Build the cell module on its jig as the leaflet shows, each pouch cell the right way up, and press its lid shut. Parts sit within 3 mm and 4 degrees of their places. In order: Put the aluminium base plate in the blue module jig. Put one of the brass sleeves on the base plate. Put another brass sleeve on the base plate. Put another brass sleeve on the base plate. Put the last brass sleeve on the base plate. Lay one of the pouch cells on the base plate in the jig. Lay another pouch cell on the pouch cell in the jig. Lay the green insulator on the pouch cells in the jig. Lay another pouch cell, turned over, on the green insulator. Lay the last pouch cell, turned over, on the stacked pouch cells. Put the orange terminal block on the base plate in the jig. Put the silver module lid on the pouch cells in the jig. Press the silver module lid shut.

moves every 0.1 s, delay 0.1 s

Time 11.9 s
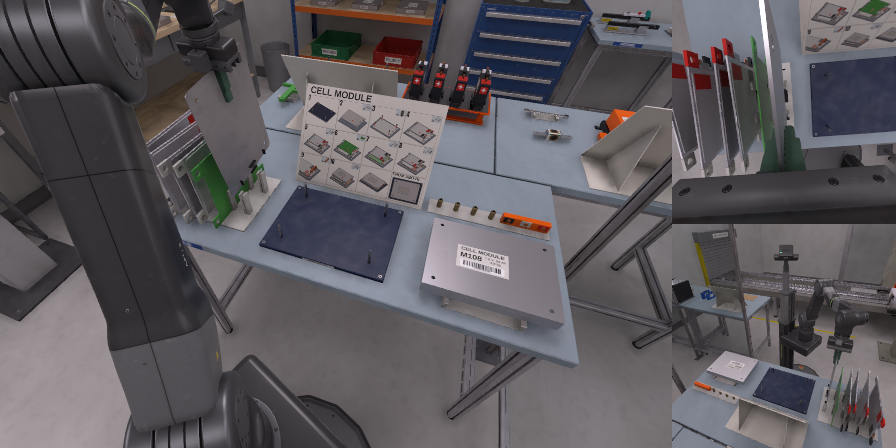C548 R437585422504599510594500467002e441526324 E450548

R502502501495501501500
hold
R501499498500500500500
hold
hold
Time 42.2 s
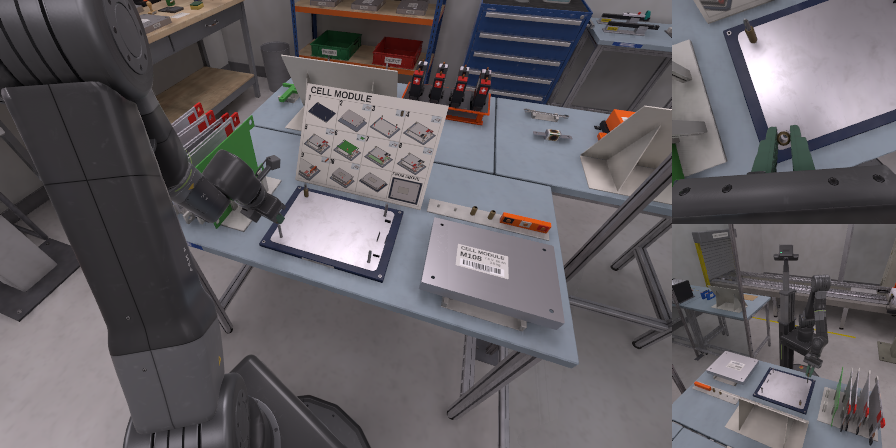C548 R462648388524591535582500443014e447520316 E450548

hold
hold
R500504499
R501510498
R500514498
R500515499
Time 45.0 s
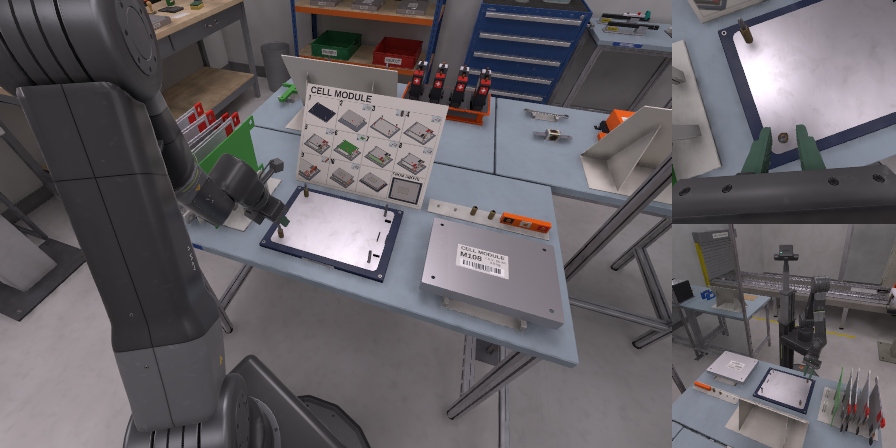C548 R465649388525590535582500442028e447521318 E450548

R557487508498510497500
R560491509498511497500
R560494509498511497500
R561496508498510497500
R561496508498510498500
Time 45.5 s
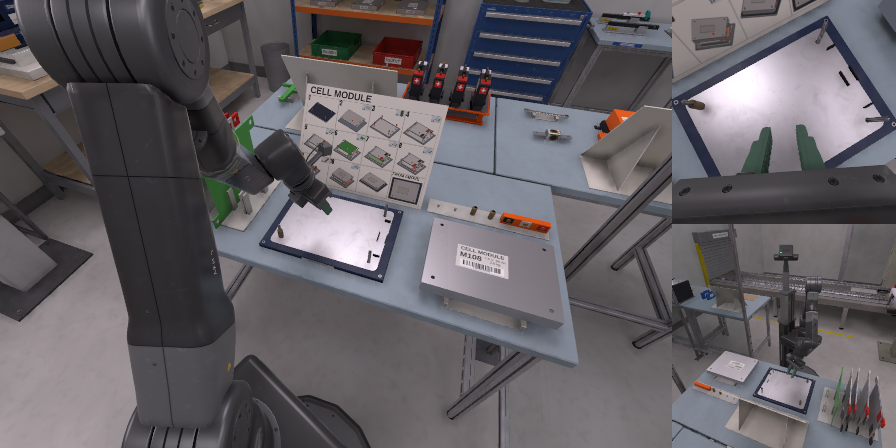C548 R495643393534590525569494428028e458521319 E450548

R561497508499510498500
R561499509499509499500
R561501509499508499500
R561502509499508499500
R560502508499507500500
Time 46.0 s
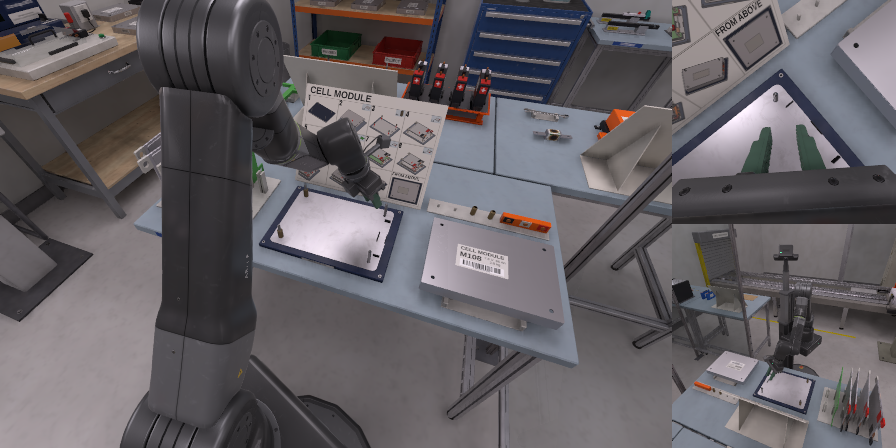C548 R528643398538591517556492418028e472528327 E450548

R559503509500506500500
R559505509500506500500
R559506509500505500500
R559507509501505501503
R558508510502504501500
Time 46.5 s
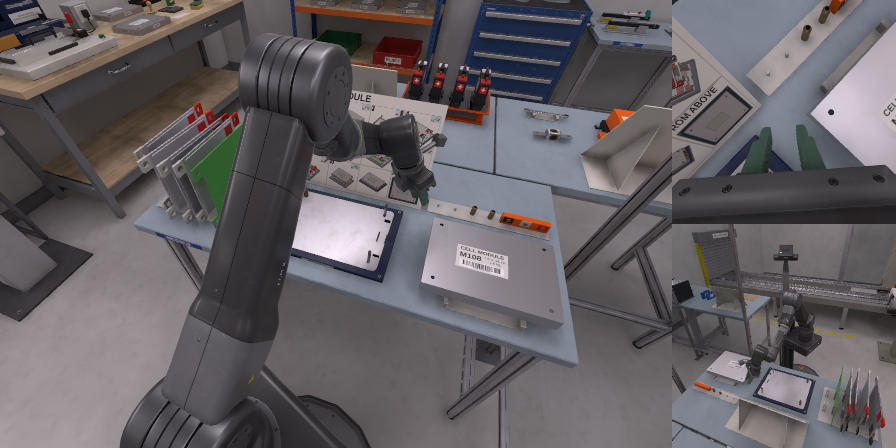C548 R560646404538592512547492412028e489539335 E450548

R558509510503503500500
R557510510503502500500
R554510509503501500500
R547510508503501500500
R539508507504500499500
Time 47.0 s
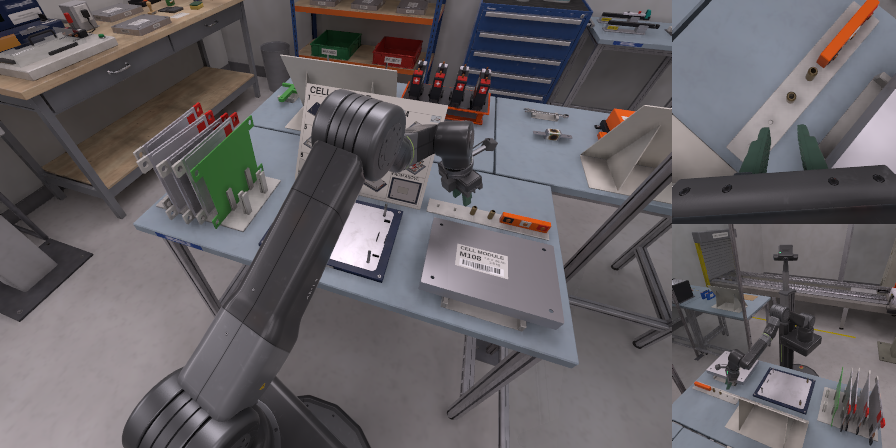C548 R591651409537592514543497410031e507558341 E450548

R528506506
R519503503502500499500
R508501502
R502500500
hold
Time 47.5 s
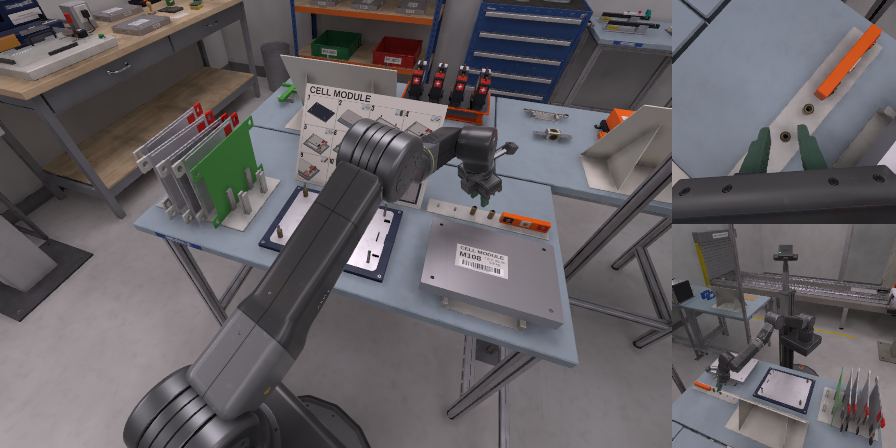C548 R602654412538591518543500410031e515569343 E450548

hold
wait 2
R498499500
hold
R498498500
hold
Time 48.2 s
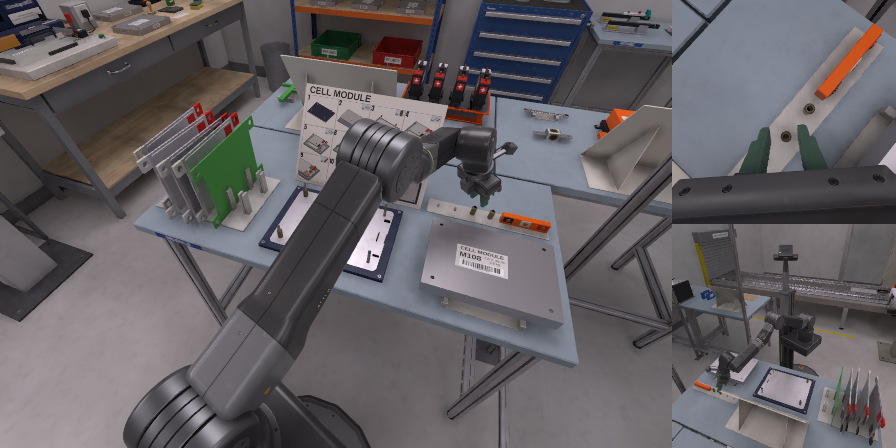C548 R602654412538591518543500410031e515569343 E450548

hold
R499500499
R499504499
R499510499
R499516498
R499518498501500499500
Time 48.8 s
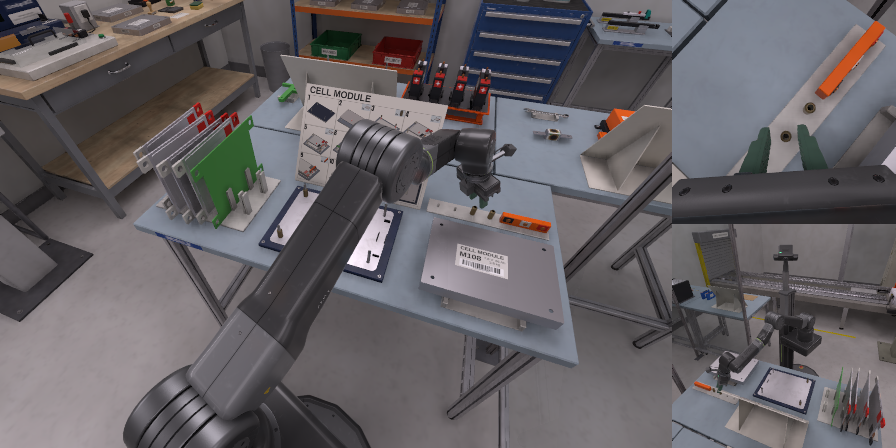C548 R602656412538591518543500410031e515570343 E450548

R498517499
R498515499
R499510499
hold
hold
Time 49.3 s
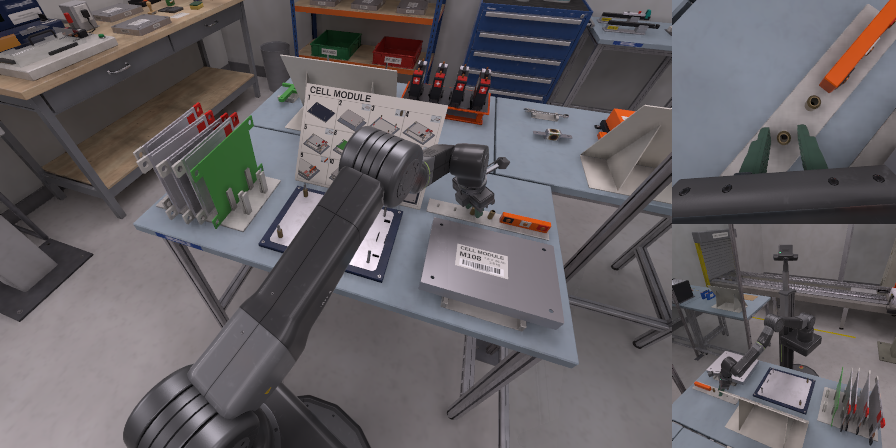C548 R602665411538591518543500410031e516573344 E450548

R499499499500500500469
hold
R499499500
hold
hold
hold
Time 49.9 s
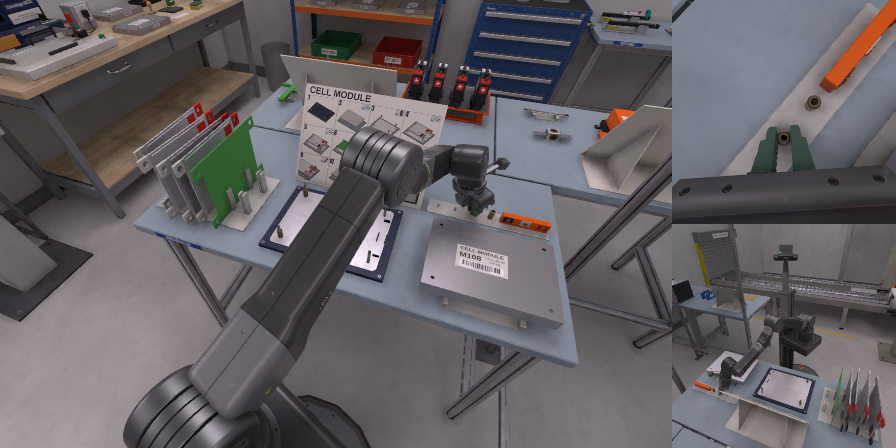C548 R602665411538591518543500410014e516574345 E450548

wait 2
R498489500
R497477501
R491465500
R483460498
R467463497499498500500
R452472496499497501500
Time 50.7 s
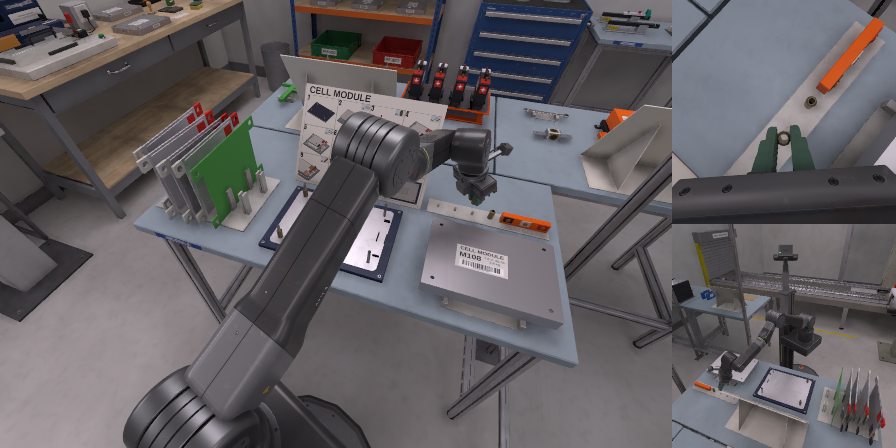C548 R598652411539590518543500410014e512565342 E450548

R443484495500496500500
R439493494500495500500
R438497494500494500500
R438497495500494501500
R439497494500495501500
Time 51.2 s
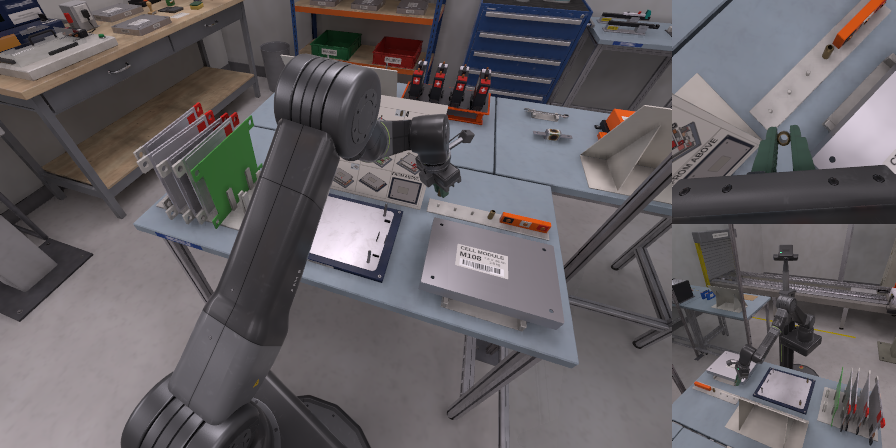C548 R569644409537590521550500414014e495544336 E450548

R441498495500495500500
R449503497500496500500
R459509499500497501500
R472512502
R483511503500499500500
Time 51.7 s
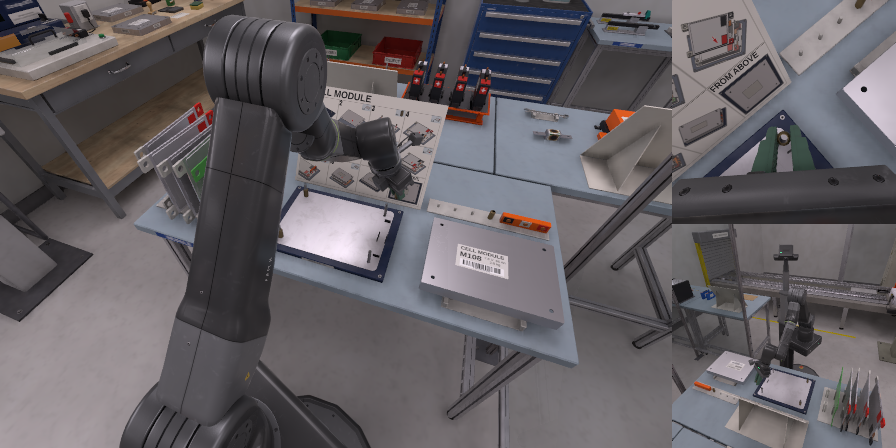C548 R541645407535590525557500418014e481534333 E450548

R492506501
R497501499
hold
hold
hold
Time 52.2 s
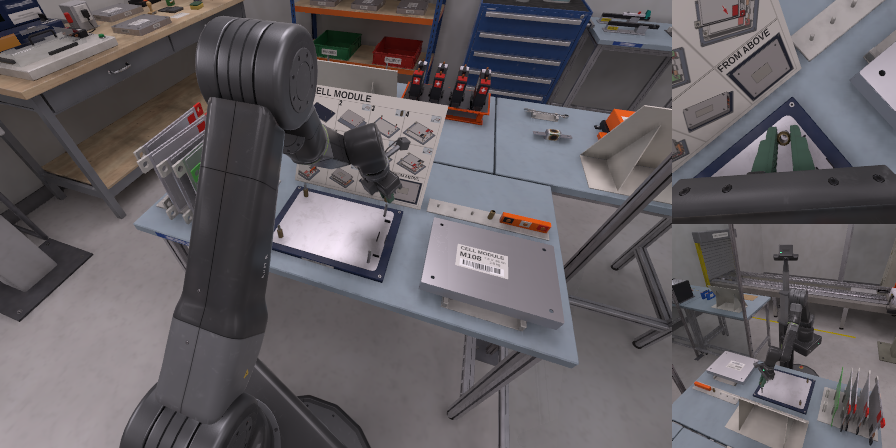C548 R536649408535591525558500419014e479535334 E450548

hold
R500499499
R501500499
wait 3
R499504499
R499510499500500499500
R499514500
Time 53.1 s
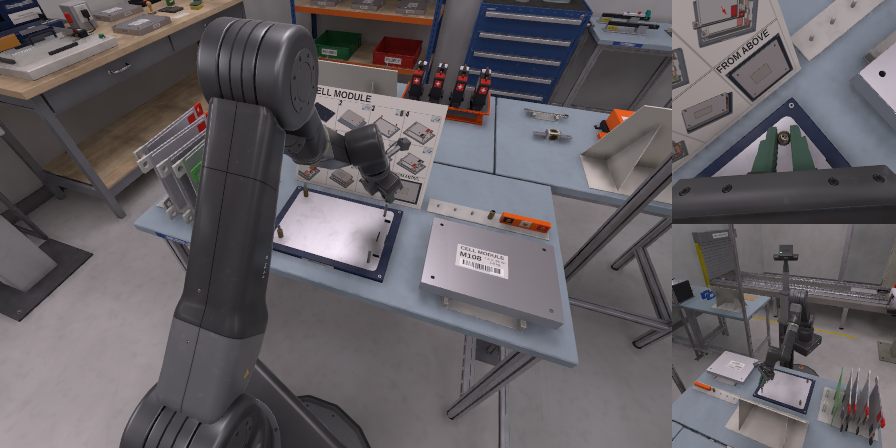C548 R536649408535591525558500419014e480536335 E450548

R500515500
R500518499
R499521499501500500500
R499520499
R499514499
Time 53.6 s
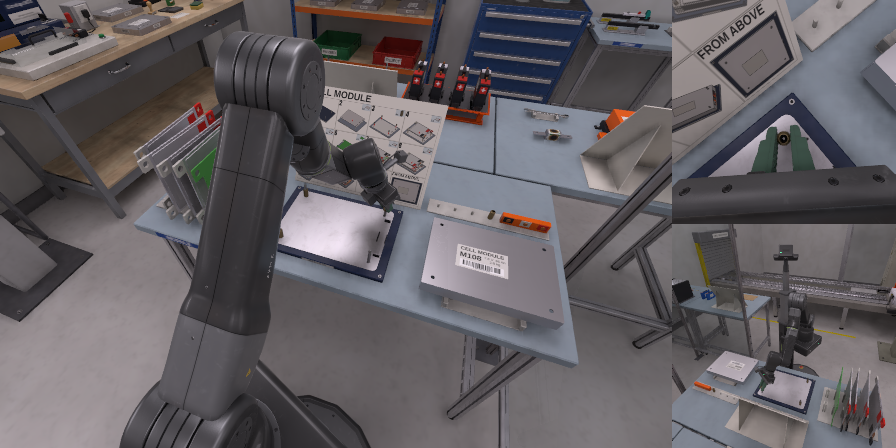C548 R536659408535590525558500419014e482540339 E450548

R500507499
hold
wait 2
R499499499500500500514
hold
hold
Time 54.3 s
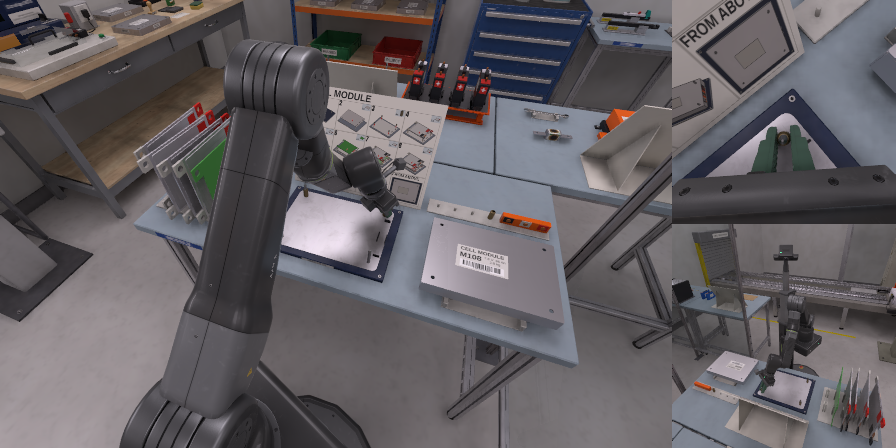C548 R536663408535590525558500419014e482542341 E450548

hold
hold
hold
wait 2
R500489499
R500477499
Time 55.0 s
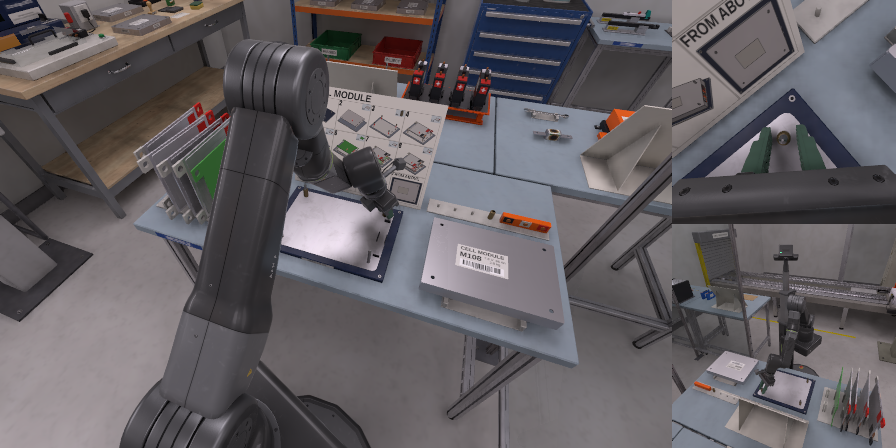C548 R536663408535590525558500419028e482542341 E450548

R502465499
R508462499499502500500
R528475499498507500500
R548492498497512500500
R559503498496513500500
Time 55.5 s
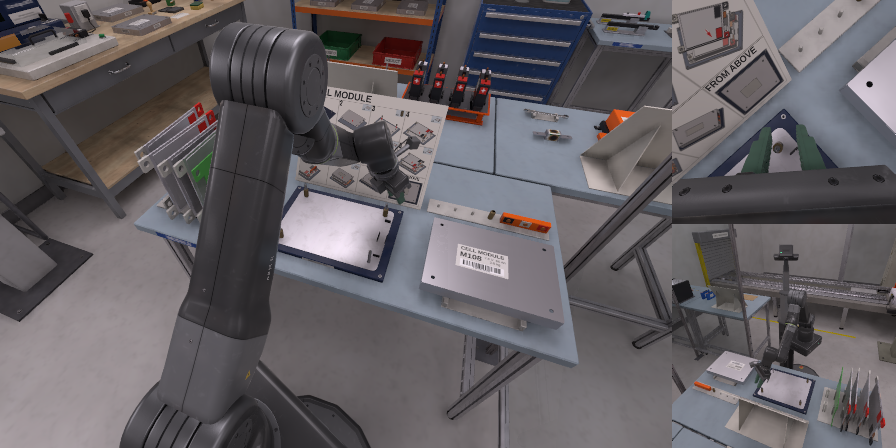C548 R545648408537591521552499415028e482537335 E450548

R560504498496513500500
R559505497497513500500
R559504498499513500500
R560504498500513499500
R559505498500512499500
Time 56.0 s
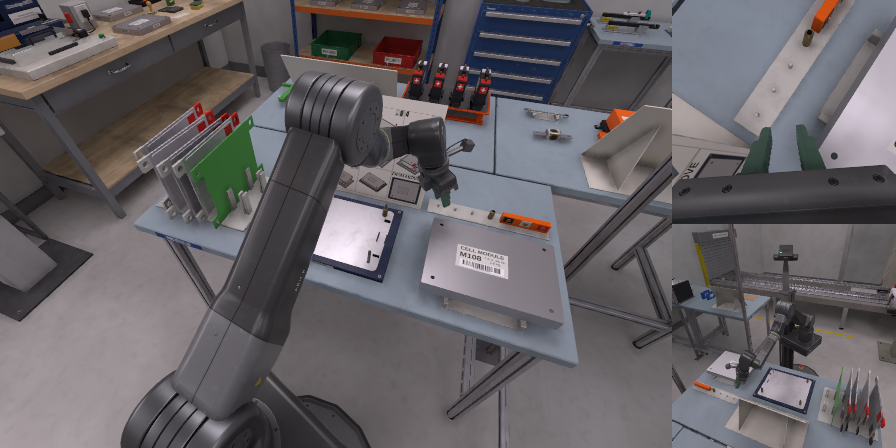C548 R577651407539592507530495405028e499552341 E450548

R558505499501512499500
R555504499502511499503
R548504499503509499500
R540503500504507498500
R528501500503505498500
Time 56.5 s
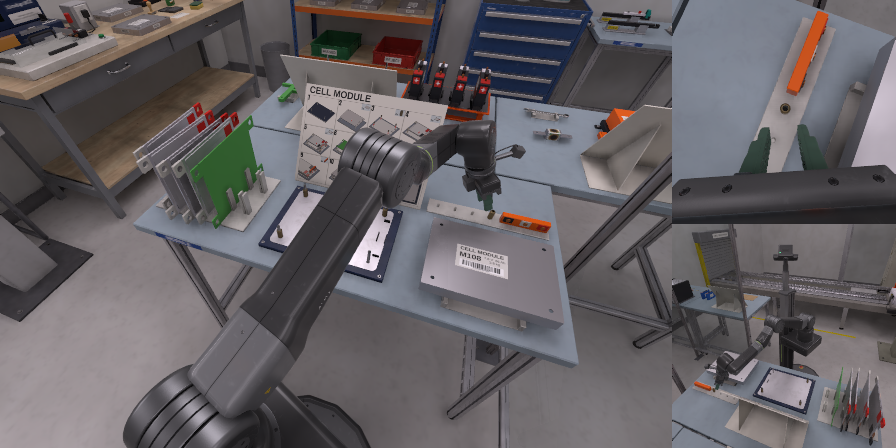C548 R607654407540591501510497401031e516574345 E450548

R518500500502503498500
R509499500
hold
hold
hold
hold
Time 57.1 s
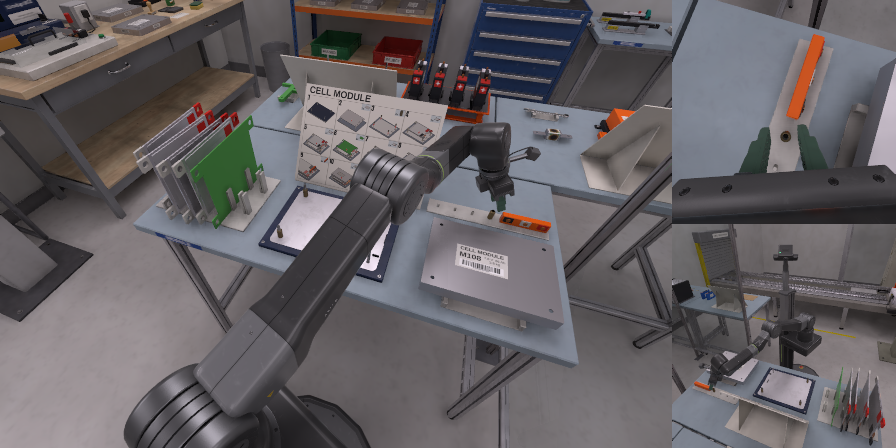C548 R614654407542591502506499400031e521584346 E450548

hold
R498499500
hold
R498500500
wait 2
R498506499
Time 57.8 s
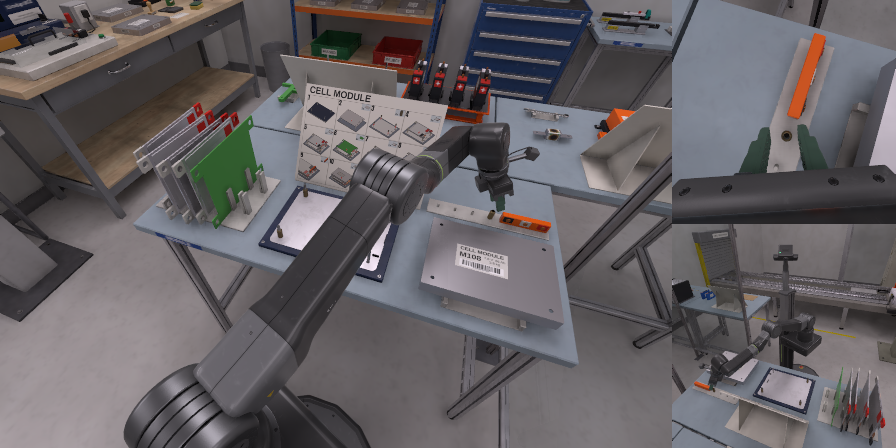C548 R614654407542591502506499400031e521585346 E450548

R498513498
R498518498501500500500
R499518498
R499516499
R498512499
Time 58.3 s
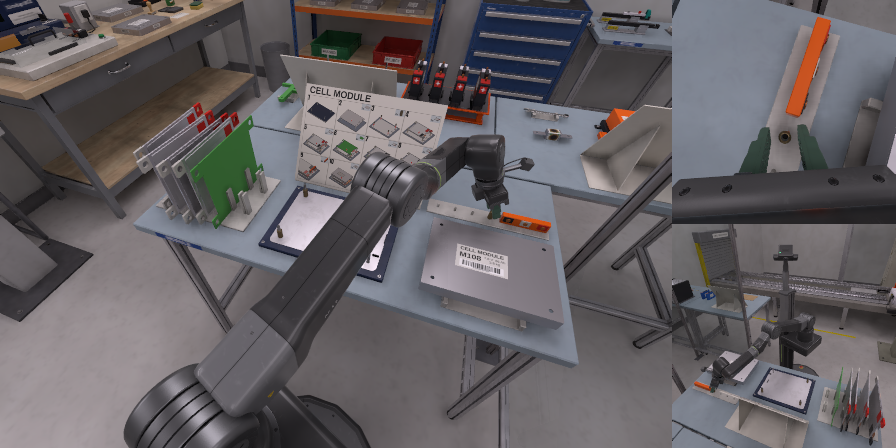C548 R614662407542591503506500400031e521586346 E450548

R498506499
hold
hold
R499499499500501500469
hold
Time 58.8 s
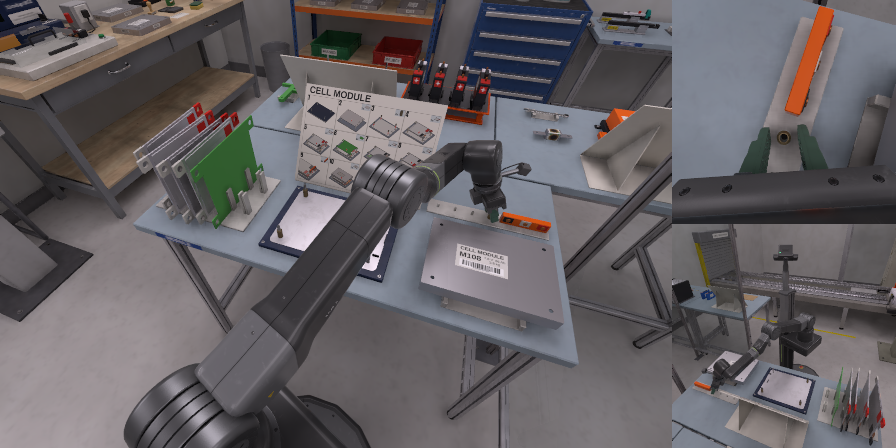C548 R614665407542591503506500400031e521587347 E450548

R499499499500500500500
hold
hold
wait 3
R499489501
R497478501
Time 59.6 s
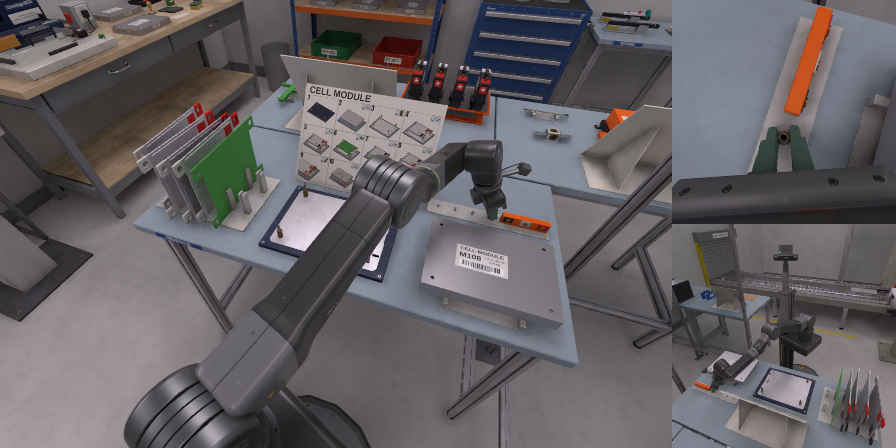C548 R614665406542591503506500400013e521588347 E450548

R491466500
R484460498499499500500
R471463491499498500500
R459473484500496500500
R451483477500494500500
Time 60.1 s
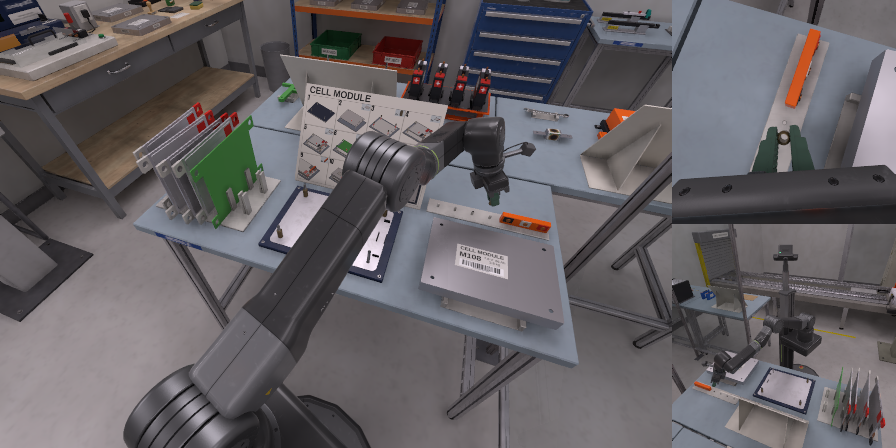C548 R607649405542591503507500400013e516572344 E450548

R447493474500494501500
R445498473500493501500
R446498472500493500500
R446498472500493500500
R445499472499493501500
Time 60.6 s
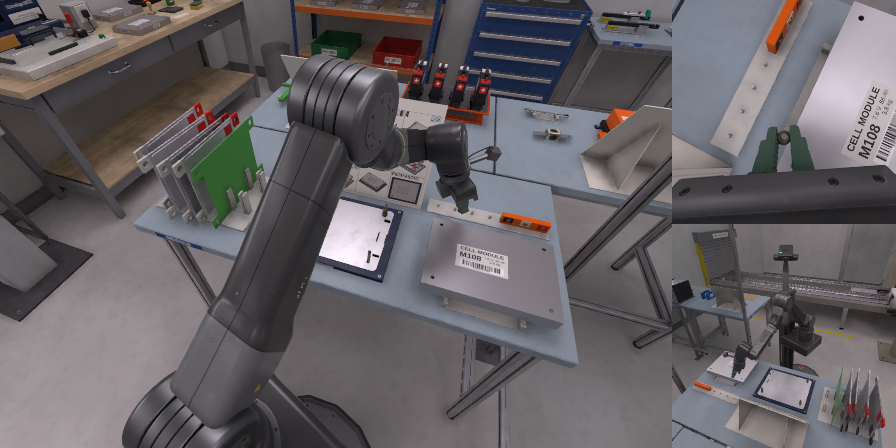C548 R580644392542590509519500402013e500542332 E450548

R446498473499493501500
R446498473500493501500
R446498472500493501500
R446498472500493500500
R447498473500493500500
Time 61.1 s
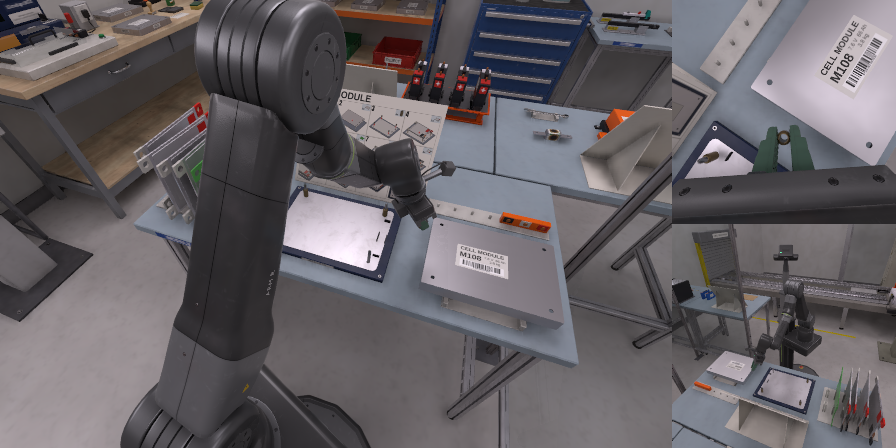C548 R551643377540591514533500405013e484526319 E450548

R449500475500494501500
R455505481500495501500
R463510489500496500500
R474512496
R484511501
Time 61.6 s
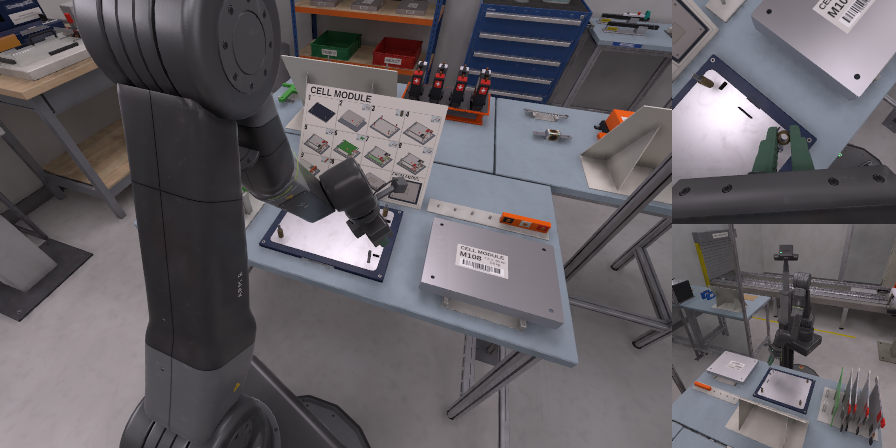C548 R526645366539590518542500409013e473518311 E450548

R492507501
hold
R499499499500500501500
hold
hold
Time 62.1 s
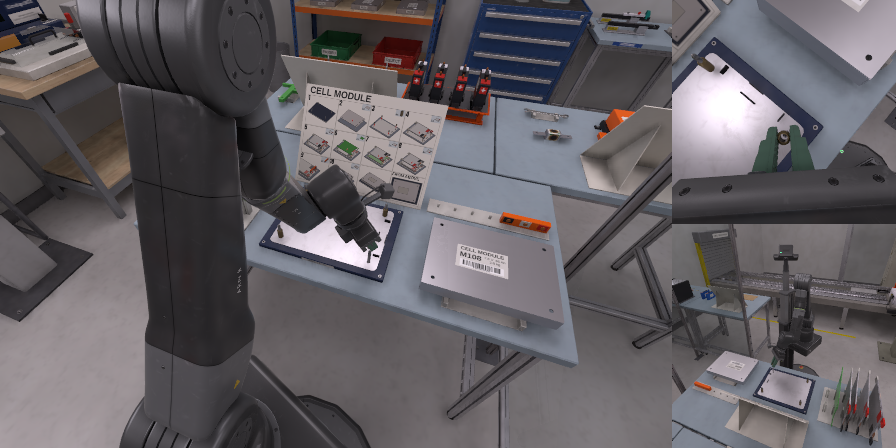C548 R521648366538591518543501410013e473519313 E450548

R501505500500500498500
R501511499
R500514499500500499500
R499515499
R500519500
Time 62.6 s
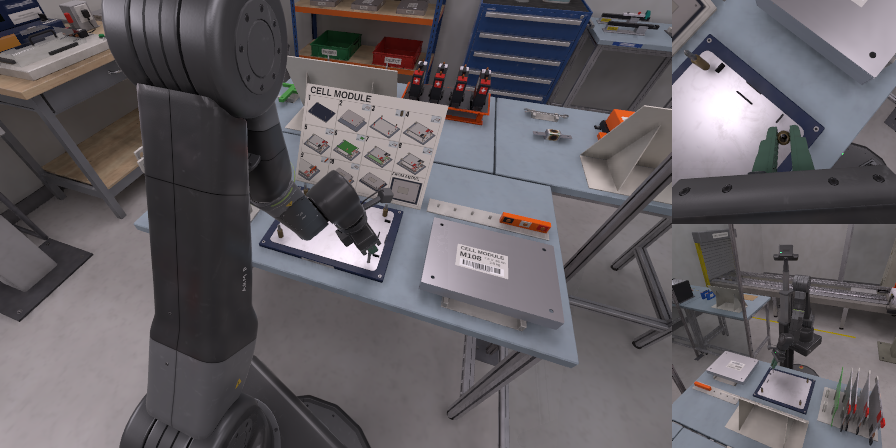C548 R522652366539590518543500410013e475521316 E450548

R500522500
R500519500
R500514499
R500508499
hold
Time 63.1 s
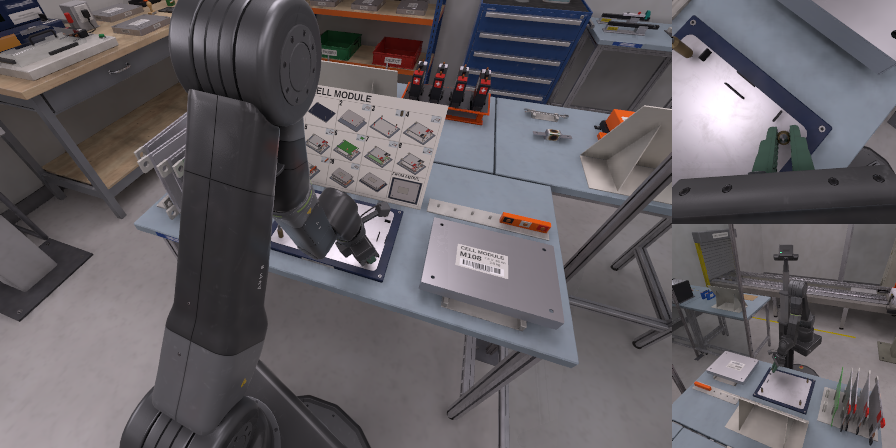C548 R522662366539590518543500410013e481527323 E450548

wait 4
R501499499
hold
hold
R501499499500500499515
hold
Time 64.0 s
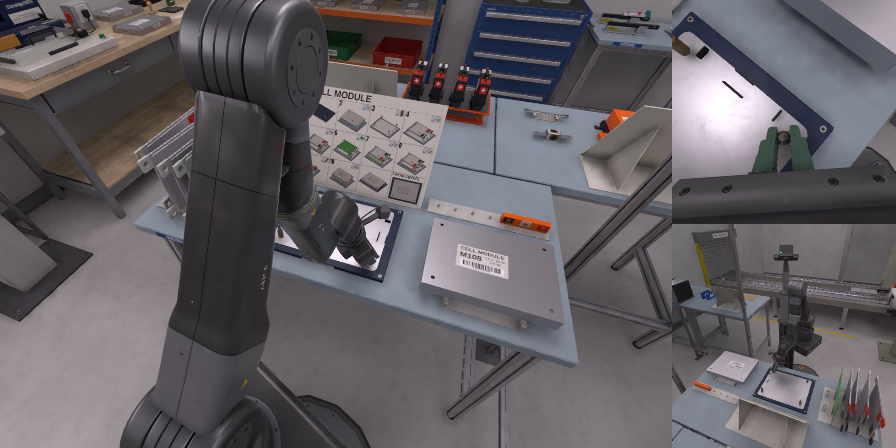C548 R522663366539590518543500410013e482527323 E450548

hold
hold
hold
hold
hold
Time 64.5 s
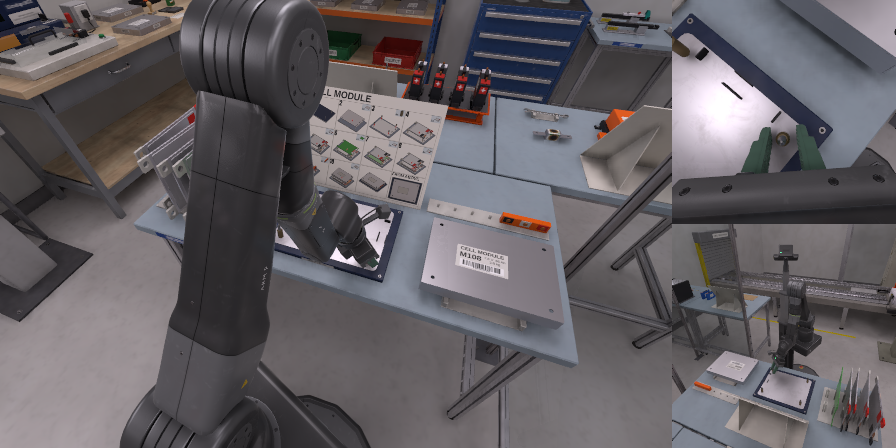C548 R522663366539590518543500410028e482527323 E450548

hold
hold
hold
R498500500
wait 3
R500489499
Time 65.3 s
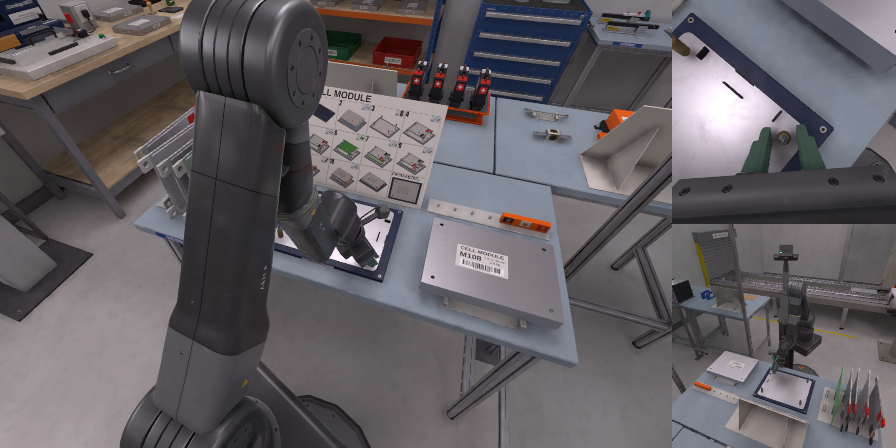C548 R522663366539590518543500410028e482527323 E450548

R500478499
R499469500
R495467501499499499500
R480473503496497496500
R463483506493494493497
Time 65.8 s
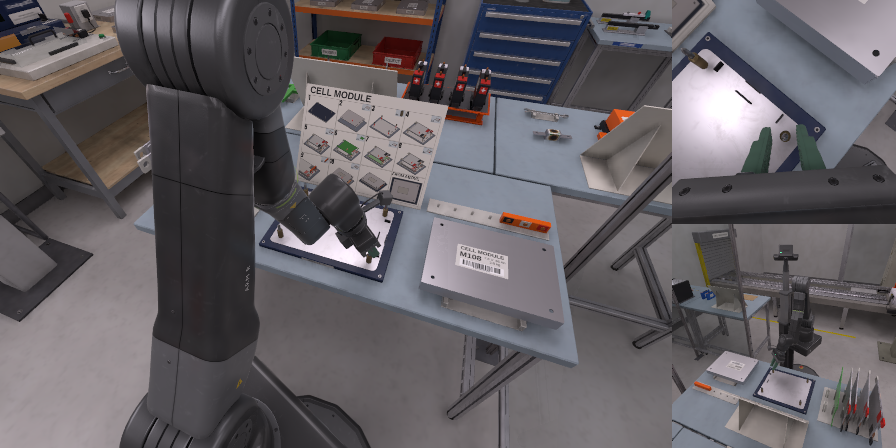C548 R521651367540590518543499410028e474521315 E450548

R451492509492491489500
R445496511493489486500
R443498513496487485500
R443499514498486484500
R444499514501486483500
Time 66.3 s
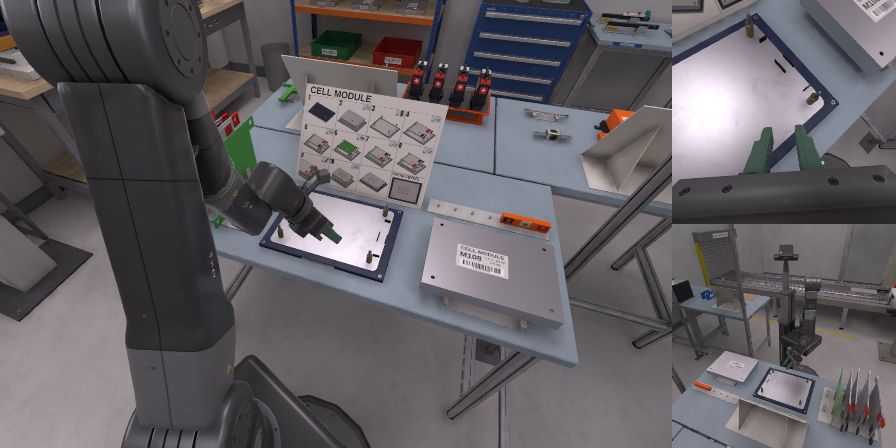C548 R496646372556581517556478420025e456520317 E450548

R443498515504485484496
R442498515507485485500
R442497516510484485500
R441497517512484487500
R440497517514484489500
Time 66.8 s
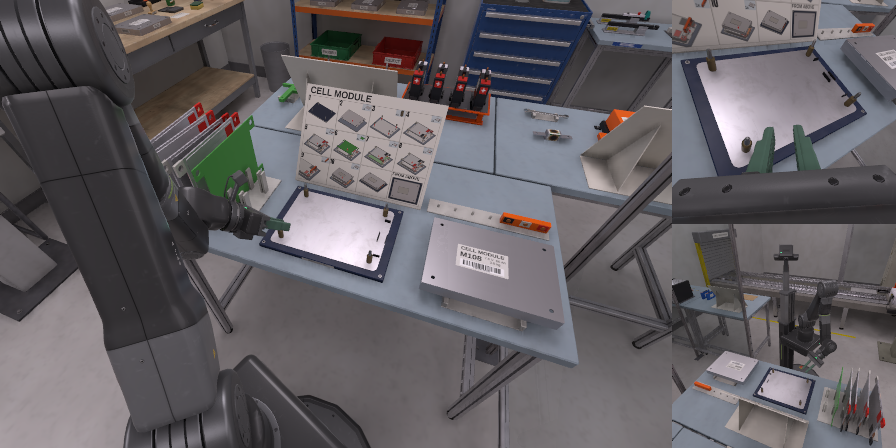C548 R465645380570559541567466434021e434527324 E450548

R440497517517484491500
R439497516519483494496
R439496516520483497500
R439496516521484500495
R442497515521485502500
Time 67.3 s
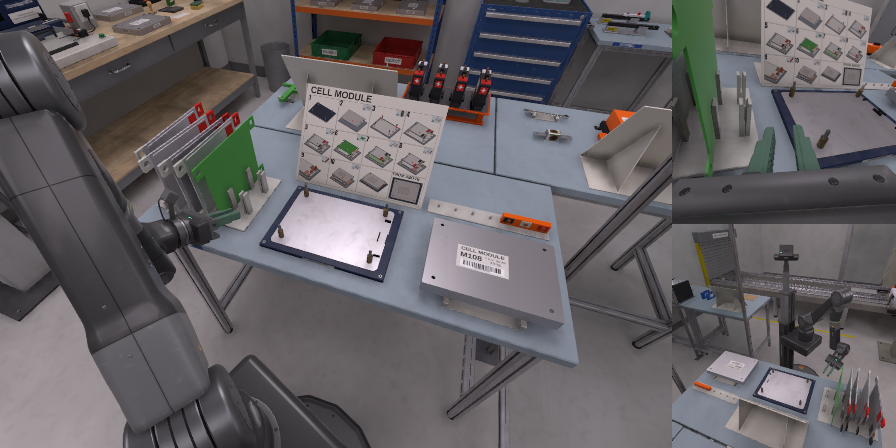C548 R432643389559530575580474447017e413538328 E450548

R447497513519485504500
R456497511516487505500
R466497508514490505500
R476498506510493504500
R484499504507495503500
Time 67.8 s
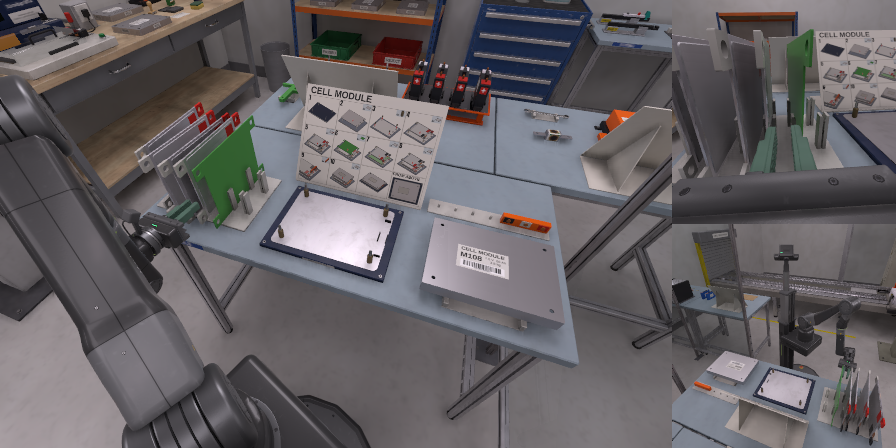C548 R405642396538505592593495463016e400551332 E450548

R492499502
R498499500501499501500
hold
hold
hold
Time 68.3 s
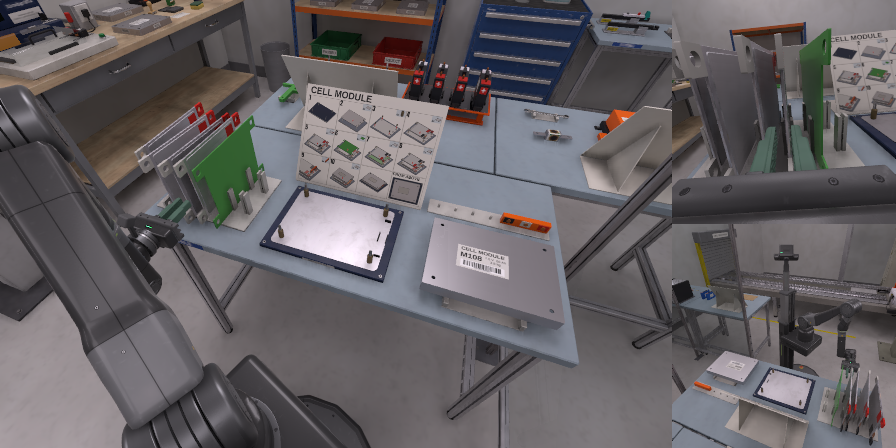C548 R400642397533500594594500467016e399553333 E450548

hold
R502499499
R503499499
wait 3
R503498507
R507498515
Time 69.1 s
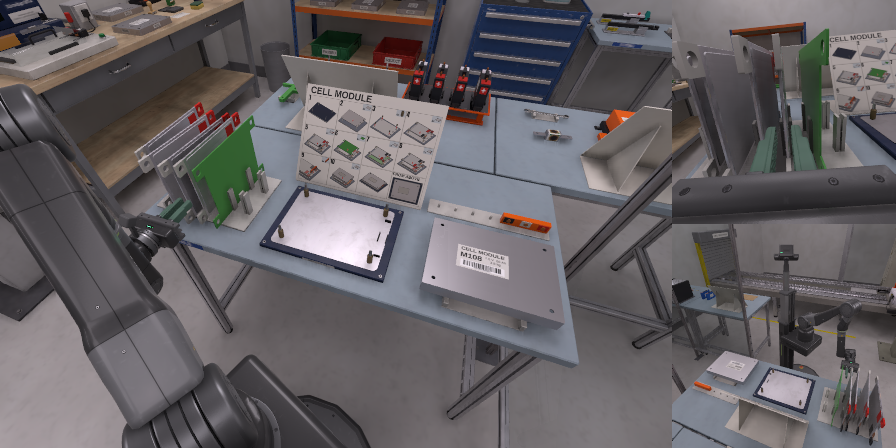C548 R401642397533501594594500467016e399553333 E450548

R510499523
R511499528501500500500
R512499530
R512499529
R511500528
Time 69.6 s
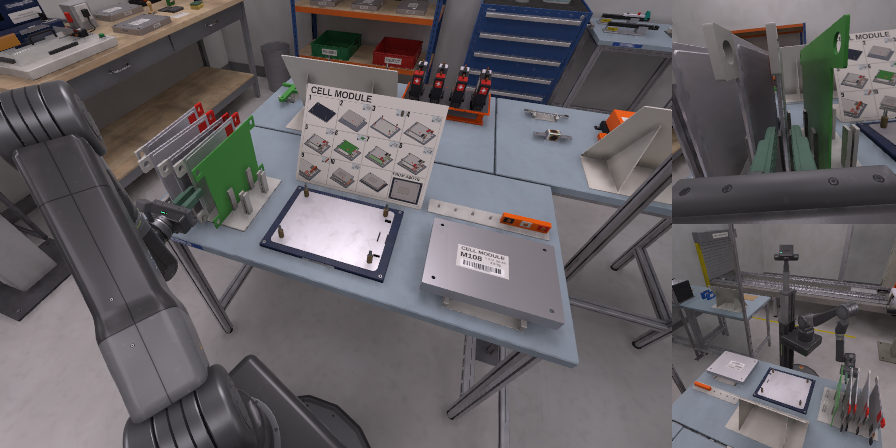C548 R406641410534500594594500466016e407554340 E450548

R510499526
R508499520
R505499513
R502499506
R501499501
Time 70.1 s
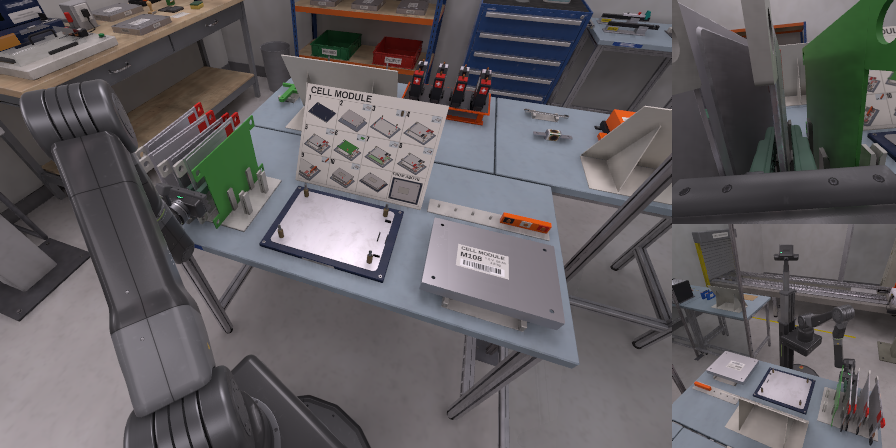C548 R410641423534500594594500466016e414556346 E450548

hold
R500499499500500500484
hold
hold
hold
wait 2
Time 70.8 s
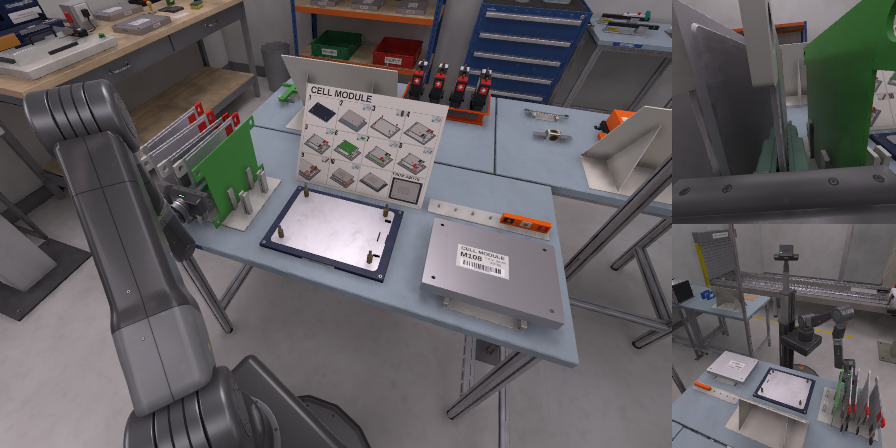C548 R410641423534500594594500466007e414556346 E450548

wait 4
R499499498
hold
hold
R496493490500500500500
R493485482
R492470477
R492458478500500501500
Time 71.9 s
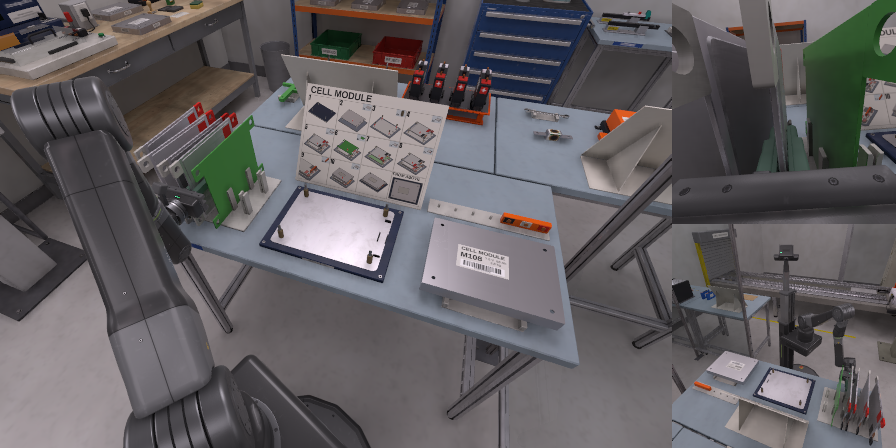C548 R409640419534501594594499466007e413554343 E450548

R494447484494500503500
R497442492489500505500
R500442498485500506500
R501448501483500506500
R501457502484500506500
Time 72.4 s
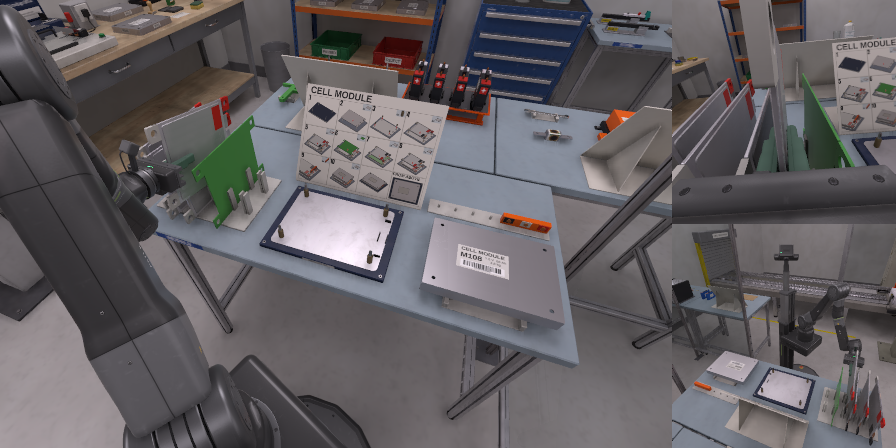C548 R407615414533523592594499466007e422528319 E450548

R501467502485500506500
R501474503485500506500
R501477503486500505500
R502481503486500505500
R503483504485500505500
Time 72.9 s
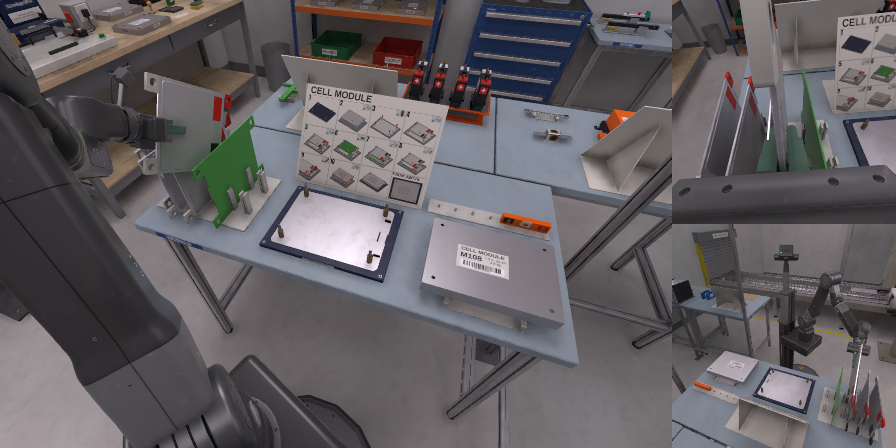C548 R407599416528557577594500466007e430518304 E450548

R503485506484500506500
R503486507483500507500
R503490507481500507500
R504494508479500507500
R503499508478500508500
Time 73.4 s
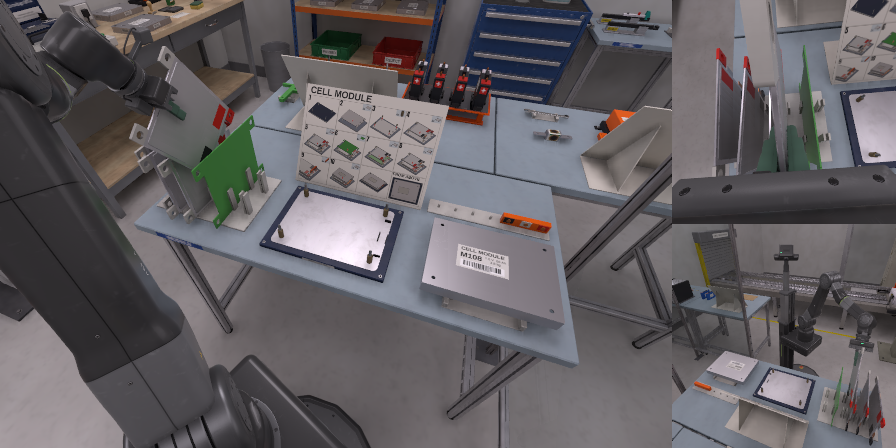C548 R408593419518584551594500466007e431519307 E450548

R504502509479500508500
R504506508480500507500
R504509507481500506500
R504509505485500505500
R504506503490500503500
